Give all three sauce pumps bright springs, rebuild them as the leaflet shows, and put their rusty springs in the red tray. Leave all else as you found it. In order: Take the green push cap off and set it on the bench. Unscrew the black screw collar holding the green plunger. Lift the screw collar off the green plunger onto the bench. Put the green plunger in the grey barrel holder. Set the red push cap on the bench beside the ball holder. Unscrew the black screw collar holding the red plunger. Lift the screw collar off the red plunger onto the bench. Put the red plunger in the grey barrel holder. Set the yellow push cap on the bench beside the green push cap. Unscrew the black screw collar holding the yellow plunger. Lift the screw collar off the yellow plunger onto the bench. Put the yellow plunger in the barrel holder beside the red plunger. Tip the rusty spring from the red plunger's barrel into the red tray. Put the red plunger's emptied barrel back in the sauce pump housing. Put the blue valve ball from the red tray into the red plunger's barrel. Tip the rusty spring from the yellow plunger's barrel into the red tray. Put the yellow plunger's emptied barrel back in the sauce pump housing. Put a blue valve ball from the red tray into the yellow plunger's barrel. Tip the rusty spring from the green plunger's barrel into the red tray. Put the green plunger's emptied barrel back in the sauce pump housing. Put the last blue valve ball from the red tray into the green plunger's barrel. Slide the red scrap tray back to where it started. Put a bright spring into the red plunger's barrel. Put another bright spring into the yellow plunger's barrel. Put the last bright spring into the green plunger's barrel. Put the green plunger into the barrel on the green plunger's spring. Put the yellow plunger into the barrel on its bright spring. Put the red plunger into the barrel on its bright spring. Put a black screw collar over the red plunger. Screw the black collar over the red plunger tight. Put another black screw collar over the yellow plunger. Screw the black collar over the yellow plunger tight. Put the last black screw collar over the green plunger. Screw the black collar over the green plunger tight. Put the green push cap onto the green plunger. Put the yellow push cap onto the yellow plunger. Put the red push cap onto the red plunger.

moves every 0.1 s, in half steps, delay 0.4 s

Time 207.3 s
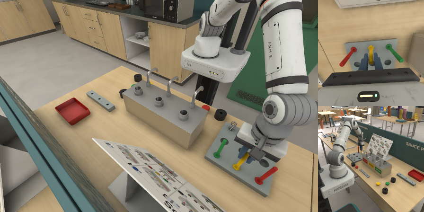C545 R570617303503600497423504564025e571504379

hold
R501480502
R501460502
R501440502
R499432503502502499514
R496436504503504496500
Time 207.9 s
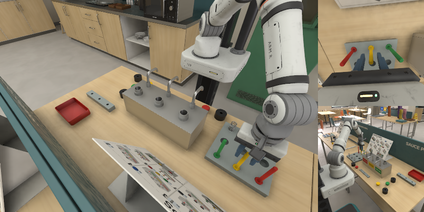C545 R570616303503600497423504564036e571503380

R490446512503508492500
R478460520505516488500
R471470528509522482500
R464480531510524479500
R462482532512526479500
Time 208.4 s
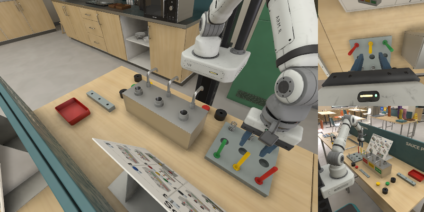C545 R569600305506600498426505567050e569495385

R463484534512526479500
R464484531512526479500
R464482531512526479500
R462482532510526479500
R463482534509526478500
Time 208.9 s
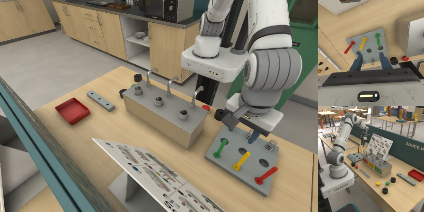C545 R561594312522597504442510581050e562492389

R465480533511526477500
R463480529512526479500
R461482530512526479500
R462484532512526479500
R464486531510526479500
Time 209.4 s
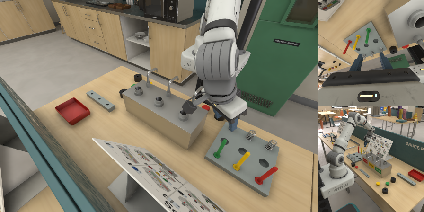C545 R550589322545589505469511594050e549489394

R464490531509524478500
R463496534508522476500
R463508534506520472500
R465520533504520471500
R466532535501518470500
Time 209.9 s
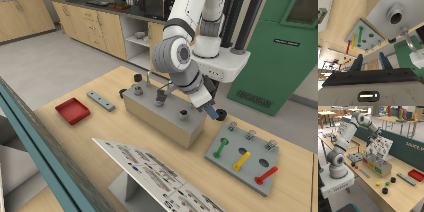C545 R540585330562578500494505600050e539489399

R466540535498516470500
R467540532497514472500
R470538526499512476500
R481530516498508483500
R489524510500504491500
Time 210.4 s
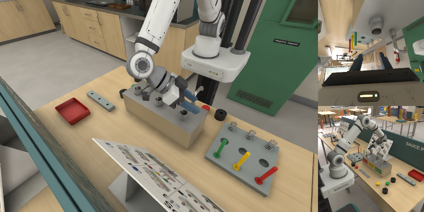C545 R531591340580559489513501599050e525495401

R496524504
R498526501500500500500
R499524498
R501520497
R502512499
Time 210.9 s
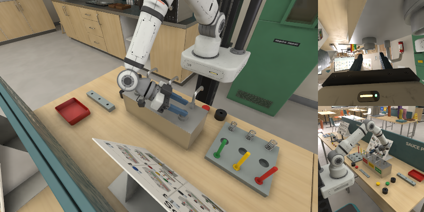C545 R526599344586547483520500598050e517502400

hold
hold
R498500501
R498502501500500500460
R498500501500500500460
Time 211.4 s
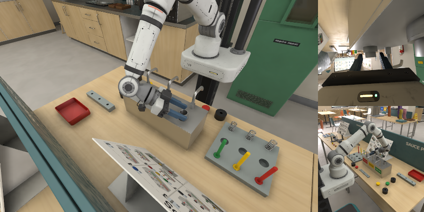C545 R526604343586547483519500598050e515506398

R498498501500500500460
R500498500500500500460
R500500500500500500462
hold
hold
hold
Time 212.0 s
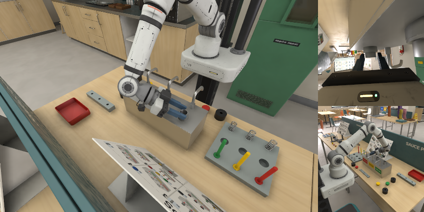C545 R525604344586547483519500598032e515507398

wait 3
R500498500
R500494500
R500490500
R500488500
R500490500
R498492501
R498494501
hold
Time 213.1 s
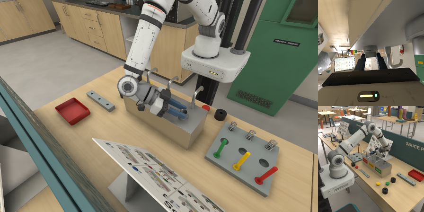C545 R525603343586548483519500598032e515506399

hold
hold
R499484503
R499470503
R499462503
R498462501
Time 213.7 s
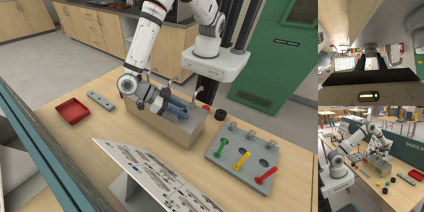C545 R525602343586547483519500598032e515505399

R500462500
R501460502
R501460502
R500460500
R500460500
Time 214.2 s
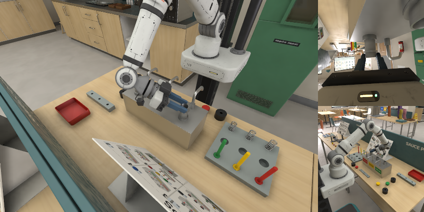C545 R525594343586547483520500598032e518500402

R500460500
R500460500
R500462500
R500462500499500498500
R501462502
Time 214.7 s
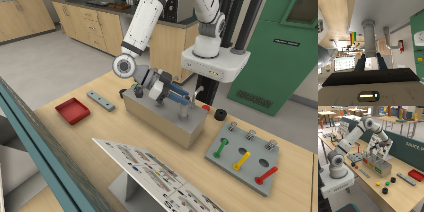C545 R525583344586548483519500598032e521494405

R499466503
R499472503
R498482501
hold
hold
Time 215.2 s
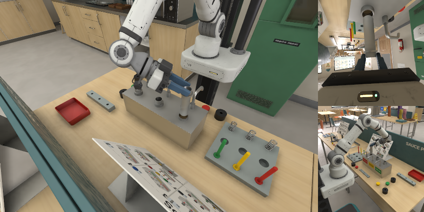C545 R525574343586547483519500598032e523490408

hold
R483498506501500502500
R462496510501502506500
R436494514500502509500
R418492518502502513500
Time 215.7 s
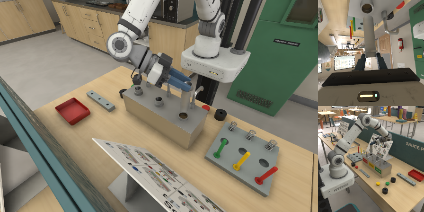C545 R525571344587547483519500598032e523489409

R407498524504502516500
R405504529504502518500
R405510534504502522500
R406516535504504527500
R404520536505504529500
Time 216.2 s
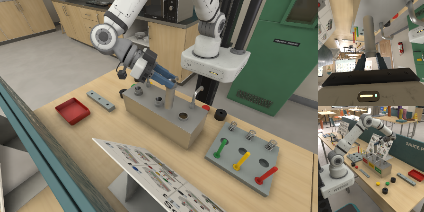C545 R507570348581556482521500598032e517491412

R401522535506502530500
R401524534506502530500
R405524534506504530500
R401524535506504530500
R400524536507502532500
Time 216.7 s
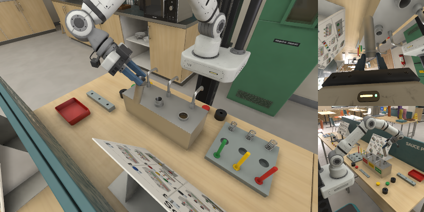C545 R481575357564575484524501597032e510494416

R400524536509502531500
R403524534506504530500
R405526534506504530500
R405530534507502532500
R408538530509504531500
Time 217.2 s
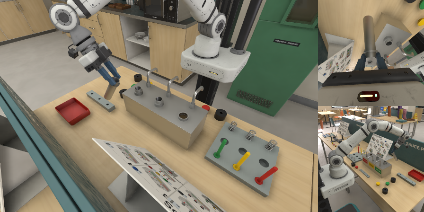C545 R456581365543589487526502597032e505497419

R410542525509504531500
R410548520507504532500
R412552517507504532500
R416554515509504531500
R418556514509504531500
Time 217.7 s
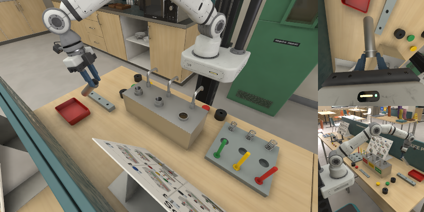C545 R428591375514599493529502596032e497506421

R419558511509504531500
R420558510509504531500
R431552510508502530500
R442544509508502525500
R452536506506502521500
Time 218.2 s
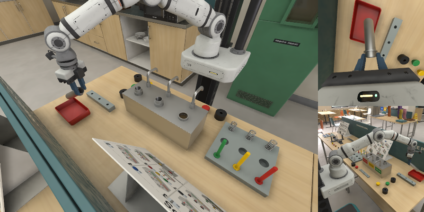C545 R408605379489599500531503595032e492516420

R457534503506500521500
R461532502506500521500
R467532501505500520500
R470532502505500515500
R474526502504500512500
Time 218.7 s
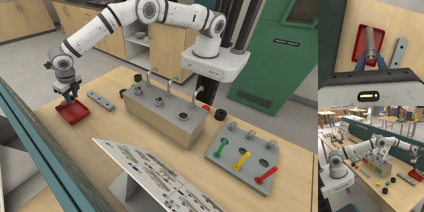C545 R390618381466594508533504594031e486532417

R487514500502498508500
R496504500
R500500500500500500500
hold
hold
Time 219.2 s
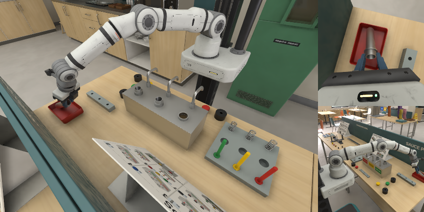C545 R383625382454588511532505595031e485540415

R503488501
R505474502
R505466502
R504464500
R504468498
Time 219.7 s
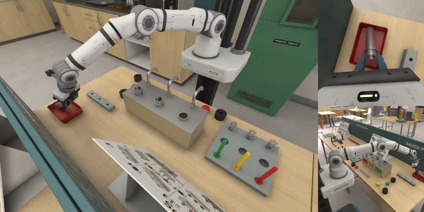C545 R382625382454588511532504595031e485541415

R504466498
R506466499
R506466499501500502500
R504466498
R503468501
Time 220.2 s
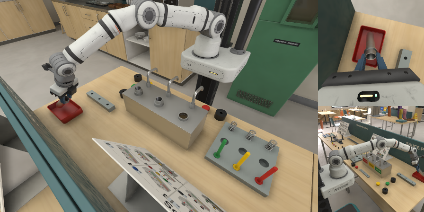C545 R383617382454588511532505595030e486534416

R503466501
R505466502
R506466499
R504466498
R504466500
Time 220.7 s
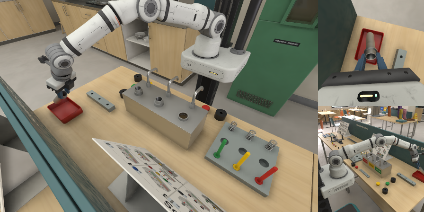C545 R385608382454588511532504595031e488527416

R503466501
R504468500
R504474500
R503482501
hold
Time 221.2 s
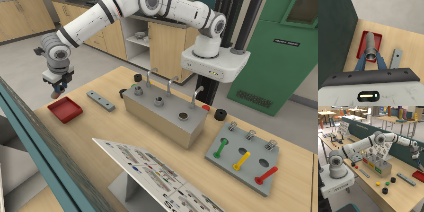C545 R386600381454588511532504595031e490522417

hold
hold
R513498496498500496500
R529498490496500488500
R545498487494500483500
R555500484492500479500
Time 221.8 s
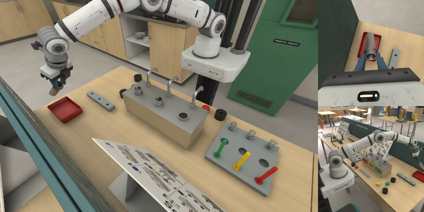C545 R386596382454588511532504595031e491520417

R560500482493500477500
R559500480492500475500
R559500480491500473500
R560496482492500475500
R560496482492500475500
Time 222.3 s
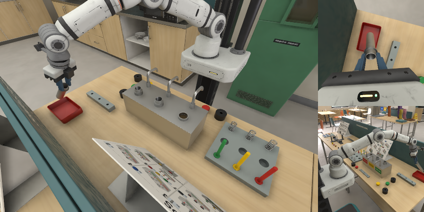C545 R397597378468594507533505594031e493516417

R562496481492500475500
R559500480492500475500
R558498478490500476500
R561496479489500474500
R562494481491500473500
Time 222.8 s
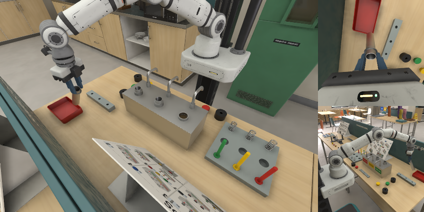C545 R411597373489599500533504594031e494514417

R558498482492500475500
R554502482493500477500
R545508487494500483500
R534514492496500488500
R526518494498500492500
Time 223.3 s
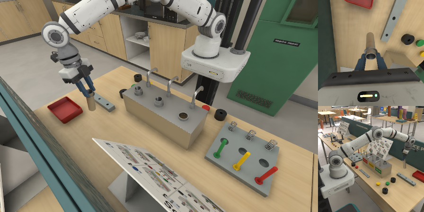C545 R429597367516598490535504594031e495512417

R521524494499500494500
R521528494497500495500
R521528497498500496500
R520526499498500496500
R515520499
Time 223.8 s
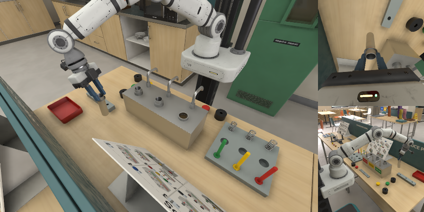C545 R439601364528595487535503594031e495512416

R509510500
hold
R500498500
R500498500499500498500
hold
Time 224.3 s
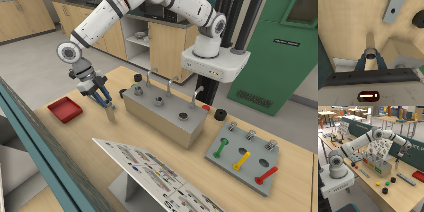C545 R444609363532594485535503594031e495514415

hold
R501502502499500498500
R501506502500500496500
R498508501
R500506500499500498500
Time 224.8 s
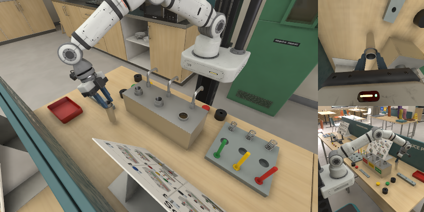C545 R444609363532593485535503594031e495514415

R502506499
R500506500499500498500
R500506500
R500506500
hold
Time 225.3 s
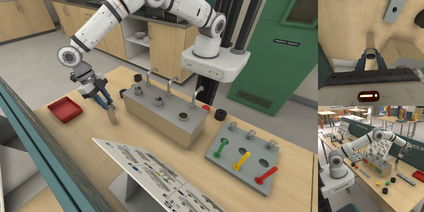C545 R444611363535593484535503594031e494517415

hold
hold
hold
hold
hold
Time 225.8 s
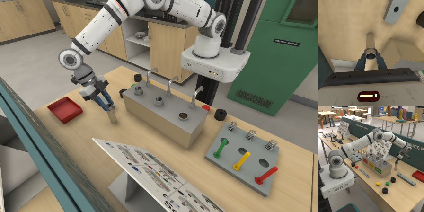C545 R444613363535592484535503594031e493518415

hold
R501498502500500500521
hold
hold
R500500500
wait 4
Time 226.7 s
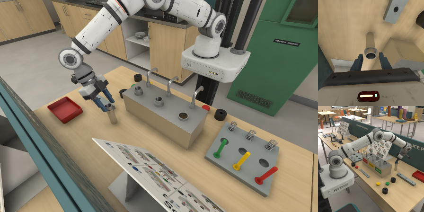C545 R444613363535592484535503594052e493518415

R500482500
R500464500
R498454501
R496458502499498503478
R484470504499492507500
R475482508499484512500
R462496510498476514500
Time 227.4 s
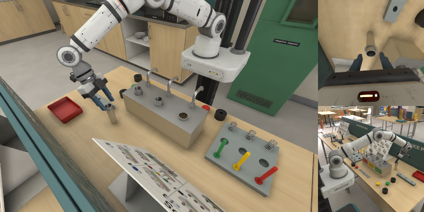C545 R444609363535592484535503594052e494516415

R453504512498472519500
R449508514499470521500
R448506512497470521500
R451506513497470521500
R451506513497470521500
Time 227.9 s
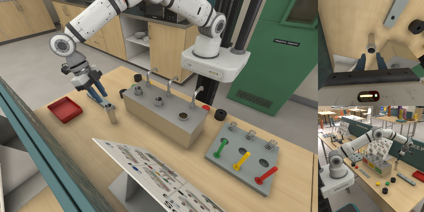C545 R437603365528595487521507597030e494515416

R450504511498470523500
R448504512498470523500
R448504512499470521500
R451504513499470521500
R450504511497470521500
